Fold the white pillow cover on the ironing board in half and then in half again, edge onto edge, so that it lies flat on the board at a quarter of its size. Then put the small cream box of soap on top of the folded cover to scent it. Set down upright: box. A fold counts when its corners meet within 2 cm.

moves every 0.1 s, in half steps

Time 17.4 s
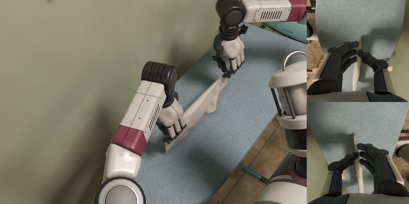C550 R541700448502600499575498434001t500492643i523507645m500511647r477508645e620658452 L489700388501600499424502566001t500508643i523494646m500490647r477494645e465652312

R555538456500500502500 L551536455500500502500
R554542458503500503500 L549540455503500503500
R552544459505500505500 L548542458505500505500e489506478
R552544459506502507500 L548542458505500505500e490508484
R552544459506502509500 L548544458506500507500
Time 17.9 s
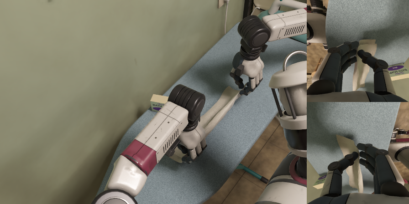C550 R556711436497600503575504434001t500492643i523507645m500511647r477508645e634664452 L503711375497600503425496566001t500508643i523494646m500490647r477494645e462653307

R550544461506500509500 L548544458506500509500
R545538465508500508500 L544538461509500510500
R540532468509500510500 L537530466509500510500
R531524474509500510500 L527524475508500508500
R524518482506500507500 L521516483506500507500e501500506
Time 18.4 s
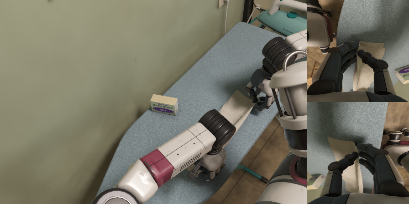C550 R565720428489599510575515435001t500492643i523507645m500511647r477508645e646670450 L513720367489599509425485565001t500509643i523494646m500490647r477493645e463650306

L510510489e497504503
Le498502500
hold
hold
R504502499
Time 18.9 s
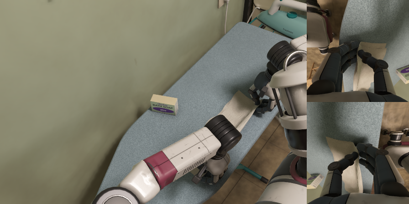C550 R567721426487598511574517436001t500492643i523507645m500511647r477508645e648671449 L514722365487598511426482564001t500509643i523494646m500490647r477493645e463651307

L500500500
R502500501 L498498500
R497488507 L493488506500500498500
R491476513497502497500 L486476511497500497500
R482462519494502493500e477484507 L479462517495500495500
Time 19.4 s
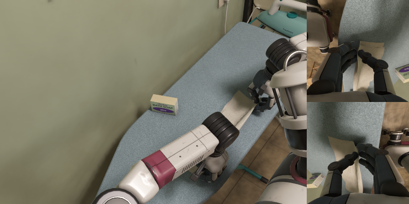C550 R566719427488599511574516435001t500492643i523507645m500511647r477508645e647670450 L513719366488599511425484565001t500509643i523494646m500490647r477493645e463650306

R475452524494500493500 L473450525494500493500
R468442530494500491500 L466440531492500492500
R463434534491500490500 L461432534491500490500
R459432536492500492500 L457432535491500490500
R456438539494500493500 L453438538494500491500
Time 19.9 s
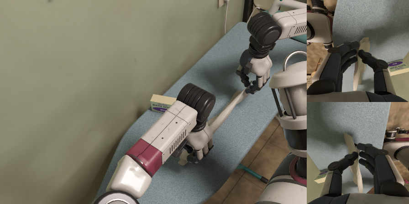C550 R558705434495600504575506434001t500492643i523507645m500511647r477508645e635661451 L506705373495600504425494565001t500509643i523494646m500490647r477493645e464648305

R454442542494500493500 L452442542494500493500e507500519
R451448545494500493500 L449446545495500495500
R446458550497500495500 L444458548495500495500
R443470553499500496500e434482499 L440470551
R441484553500500498500e434492499 L439484554498500500500e513510536
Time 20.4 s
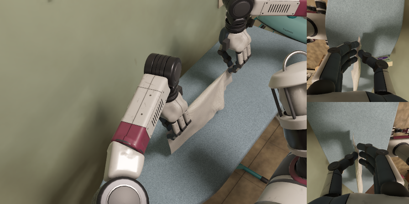C550 R543691447501600498576498435001t500492643i523507645m500511647r477508645e619654450 L491691386502600499425503566001t500508643i523494646m500490647r477493645e467648312

R441494553 L439492554
R448500547 L445500546
R458500539 L455500537
R472500527 L471500525
R482502519 L481502517
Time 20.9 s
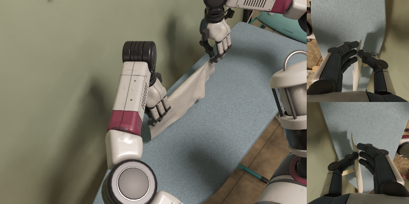C550 R531690458502600498576497435001t500492643i523507645m500511647r477508645e606652449 L478690397502600498425503566001t500508643i523494646m500490647r477493645e471650321

R490502511 L488504509
hold
hold
hold
hold
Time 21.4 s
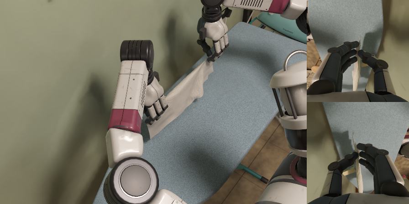C550 R529690459502600498575498434001t500492643i523507645m500511647r477508645e604652449 L477690398502600498425503566001t500508643i523494646m500490647r477493645e471650322

hold
hold
hold
L500500500
hold
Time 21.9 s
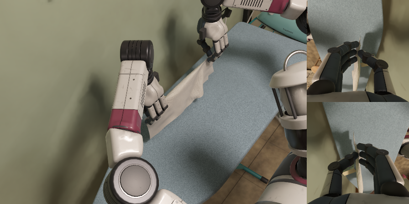C550 R529690459502600498575498434001t500492643i523507645m500511647r477508645e604652449 L477690398502600498425503566001t500508643i523494646m500490647r477493645e471650322

hold
hold
hold
hold
hold
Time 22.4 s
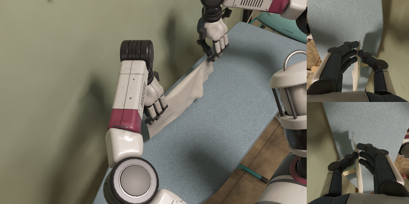C550 R529690459502600498575498434001t500492643i523507645m500511647r477508645e604652449 L477690398502600498425503566001t500508643i523494646m500490647r477493645e471650322

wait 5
R500500498 L502500501
R499500496 L503500503
R499500496 L503500503
L503500503
R498500499
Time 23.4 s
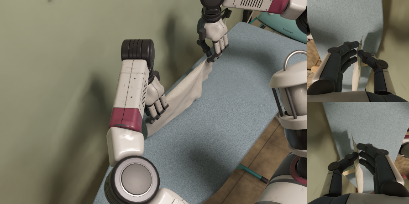C550 R529690458502600499575498434001t500492643i523507645m500511647r477508645e604652449 L477690399502600498425502566001t500508643i523494646m500490647r477494645e472650323

Rr500498500
L500500500502500500500
hold
Ri500499500r500498499
Rm500494498
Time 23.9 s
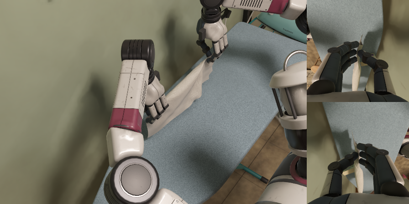C550 R529690458502600499575498434001t500492643i523507645m500511647r477507646e604652449 L477690399502600499425502566001t500508643i523494646m500490647r477494645e471650323

hold
hold
hold
hold
hold
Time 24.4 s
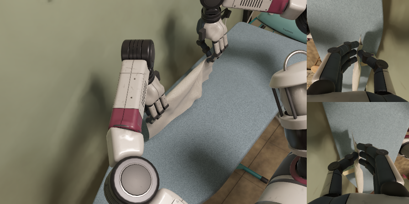C550 R529690458502600499575498434001t500492643i523507645m500511647r477507645e604652449 L477690399502600499425502566001t500508643i523494646m500490647r477494645e471650323

hold
hold
hold
R510510491 L508510490
R521520485 L518520481
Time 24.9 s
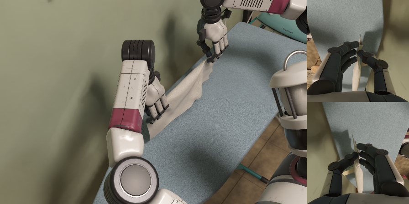C550 R529691458502600499575498434001t500492643i523507645m500511647r477507645e605652449 L478691399502600499425502566001t500508643i523494646m500490647r477494645e471650322

R531528476 L530528472e480508478
R540532470 L537532466e477512473
R547534462 L542534461e479510470
R550532457 L547532456e482504469
R551532457 L551532455e485504473
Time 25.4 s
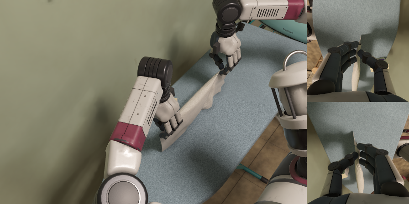C550 R539698450501600499576498434001t500492643i523507645m500511647r477507645e617656451 L486698391501600499425502566001t500508643i523494646m500490647r477494645e466652314

R550534457e547524507 L549534455e486506475
R548536458500500502500 L548536458500500502500e489504478
R548540458503500503500 L548538458503500503500
R550540459505500505500 L550540457505500505500
R548542460506500507500 L548542458506500507500
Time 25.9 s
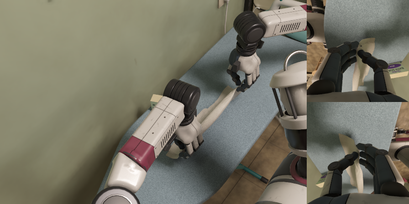C550 R553709438498600502575502434001t500492643i523507645m500511647r477507645e631662452 L501709378498600502425498566001t500508643i523494646m500490647r477494645e463652308

R546544460506500509500 L544544461506500507500
R544544461506500509500 L544542461508500506500e499502496
R541538464506500509500 L541538464508500508500e500500500
R534532469509500510500 L534532469509500510500e503496503
R526524479508500508500 L527524477508500508500
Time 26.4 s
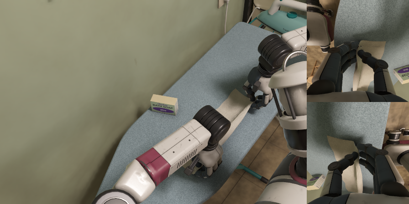C550 R564720428489599509575514435001t500492643i523506645m500511647r477507645e644670451 L512720368490599509425486565001t500508643i523494646m500490647r477494645e463652307

R519516483505500505500m500495498 L519516483506500507500m500505498
R510510491t500501499i500502500m500498499r500501500 L508510492t500499499i500498500m500502499r500498500
R504504499500500502500t500494501i500507501m500503500r500507501 Lt500506501i500493501m500497500r500493501
R500500500t500489501i500511501m500507500r500510501 Lt500511501i500489501m500493500r500489501
Rt500489502m500507500r500509501 Lm500492500
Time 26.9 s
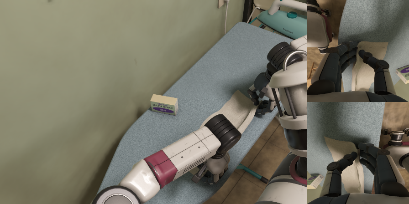C550 R567722426486598512574518435008t500488644i523512646m500513647r477513646e648672450 L514722366487598512426482564008t500513644i523488646m500487646r477488646e464651308

L500500500t500507501
hold
Rt500498500 Lm500499500
Rt500496500i500504500m500503500r500503500 Lt500505500i500495500m500496500r500496500
Rt500490500i500510500m500510500r500510500 Lt500510500i500489500m500490500r500490500
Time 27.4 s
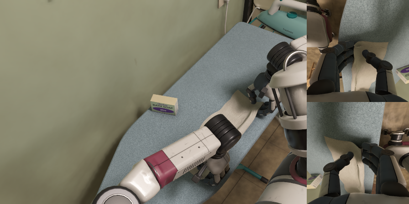C550 R567722426486598512574518435021t500480645i523518647m500518647r477519647e647672450 L514722366487598512426482564021t500520645i523482647m500481646r477482646e464651308

hold
Ri500507500 Lt500507500i500494500
Lr500497500
hold
R500498500t500496500i500503500m500503500r500503500 L502498500t500503500i500497500m500497500r500497500
R503486497 L503486497
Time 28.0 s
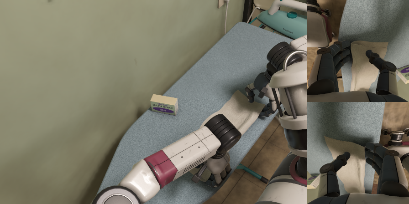C550 R567722426486598512574518435040t500470645i523529647m500528647r477528647e647672450 L515722366487598512426482564041t500530645i523472647m500471647r477472647e464651308

R509470494e501500498 L507470494
R512450491e501498498 L510450489
R512438491e497490497 L512438489
R512430489e495480495 L514430489
R514436489e492486500 L514434489
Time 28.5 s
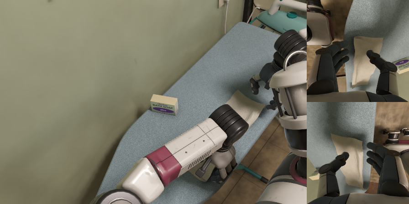C550 R569708423486598512574518435045t500468645i523530647m500530647r477530647e648669449 L517708364487598512426482564045t500532645i523470647m500469647r477470647e466644304

R508460492 L507460494
L502486500
hold
hold
R488508511494500493500 L491508513495500495500
